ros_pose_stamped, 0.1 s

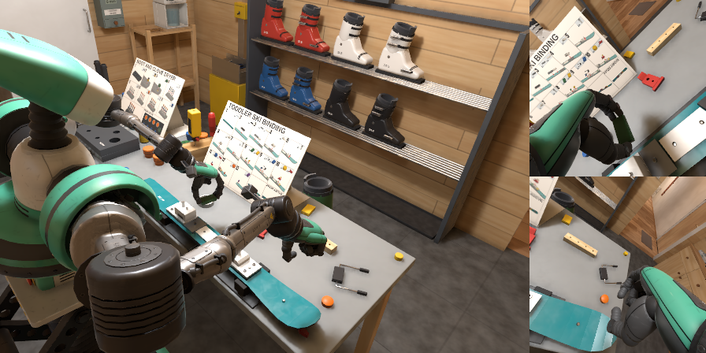R 382 -397 196, 1 0 -100, 99 -14 1, 7, tips 17 31 106, 18 63 107, 7 44 74, -10 40 66, -21 39 60. L 417 -5 130, 0 0 -100, -98 17 0, 45, tips 16 -16 125, 24 -76 125, 6 -76 126, -10 -43 56, -22 -41 51. Base. Camera -128 -750 817, 61 57 -55, 71 -71 5
right_pose: {position: {x: 0.3817, y: -0.3969, z: 0.1959}, orientation: {x: 0.754, y: 0.657, z: 0.006, w: 0.003}}
right_gripper: {position: 0.0070}
right_thumb: {thumb_x: 0.0173, thumb_y: 0.0312, thumb_z: 0.1063}
right_index: {index_x: 0.0178, index_y: 0.0626, index_z: 0.1074}
right_middle: {middle_x: 0.0065, middle_y: 0.0438, middle_z: 0.0742}
right_ring: {ring_x: -0.0100, ring_y: 0.0402, ring_z: 0.0662}
right_little: {little_x: -0.0210, little_y: 0.0389, little_z: 0.0598}
left_pose: {position: {x: 0.4168, y: -0.0047, z: 0.1298}, orientation: {x: -0.643, y: 0.766, z: 0.001, w: 0.003}}
left_gripper: {position: 0.0446}
left_thumb: {thumb_x: 0.0156, thumb_y: -0.0163, thumb_z: 0.1245}
left_index: {index_x: 0.0237, index_y: -0.0758, index_z: 0.1253}
left_middle: {middle_x: 0.0060, middle_y: -0.0759, middle_z: 0.1256}
left_ring: {ring_x: -0.0105, ring_y: -0.0428, ring_z: 0.0559}
left_little: {little_x: -0.0220, little_y: -0.0415, little_z: 0.0511}
base: {forward: 0.0000, left: 0.0000, turn_left: 0.000}

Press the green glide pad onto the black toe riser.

right_pose: {position: {x: 0.3817, y: -0.3969, z: 0.1956}, orientation: {x: 0.753, y: 0.657, z: 0.007, w: 0.003}}
right_gripper: {position: 0.0068}
right_thumb: {thumb_x: 0.0174, thumb_y: 0.0316, thumb_z: 0.1072}
right_index: {index_x: 0.0175, index_y: 0.0624, index_z: 0.1072}
right_middle: {middle_x: 0.0065, middle_y: 0.0434, middle_z: 0.0738}
right_ring: {ring_x: -0.0101, ring_y: 0.0403, ring_z: 0.0658}
right_little: {little_x: -0.0207, little_y: 0.0390, little_z: 0.0600}
left_pose: {position: {x: 0.3949, y: -0.0578, z: 0.1294}, orientation: {x: -0.663, y: 0.749, z: 0.001, w: 0.003}}
left_gripper: {position: 0.0296}
left_thumb: {thumb_x: 0.0171, thumb_y: -0.0373, thumb_z: 0.1206}
left_index: {index_x: 0.0227, index_y: -0.0644, index_z: 0.1235}
left_middle: {middle_x: 0.0063, middle_y: -0.0647, middle_z: 0.1222}
left_ring: {ring_x: -0.0107, ring_y: -0.0432, ring_z: 0.0557}
left_little: {little_x: -0.0216, little_y: -0.0415, little_z: 0.0510}
